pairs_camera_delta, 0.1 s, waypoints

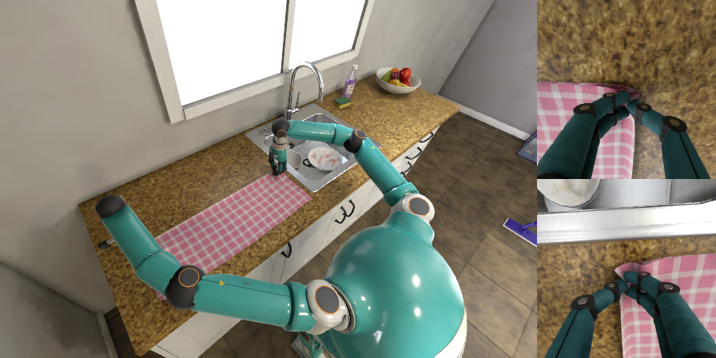R 35 -35 1093, -5 67 74, 63 60 -49, 0, tips 0 -6 146, 12 4 146, -12 3 147. L -425 233 822, -5 66 75, -63 -60 49, 0, tips 0 9 145, 12 -3 146, -12 -2 146. Camera 1722, 5 -67 -74

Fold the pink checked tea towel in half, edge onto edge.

R: position x=+29 y=-18 z=-66 rotation rx=+6.9 ry=-3.8 rz=+3.9 thumb thumb_x=+0 thumb_y=+30 thumb_z=-19 index index_x=+0 index_y=-22 index_z=-12 middle middle_x=+0 middle_y=-24 middle_z=-13 | L: position x=+28 y=-18 z=-66 rotation rx=+6.9 ry=-3.9 rz=+4.1 thumb thumb_x=+0 thumb_y=-27 thumb_z=-17 index index_x=+0 index_y=+20 index_z=-12 middle middle_x=+0 middle_y=+22 middle_z=-13
